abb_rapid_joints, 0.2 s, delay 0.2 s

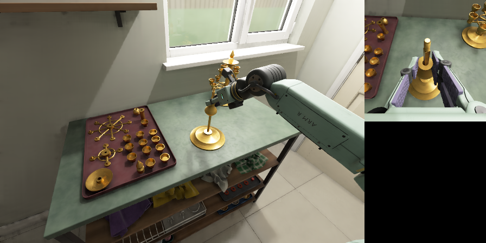R joints 87 102 -72 111 -74 53 1, 770 -129 206, 68 34 -66, 45 -89 1, 26. Torso joints 618. Base. Camera 242 -1 521, 79 -1 -62, -1 -100 0
MoveAbsJ [86.7,101.9,-72.0,111.1,-73.7,52.9,1.3], vmax, fine, tool0;
g_MoveTo 26.4;
Set_torso [618.5];
Set_base [0.0,0.0,0.0];

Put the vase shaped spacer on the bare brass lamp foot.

MoveAbsJ [87.8,97.9,-79.0,115.2,-80.5,47.5,2.5], vmax, fine, tool0;
g_MoveTo 17.8;
Set_base [0.0,-0.3,0.0];
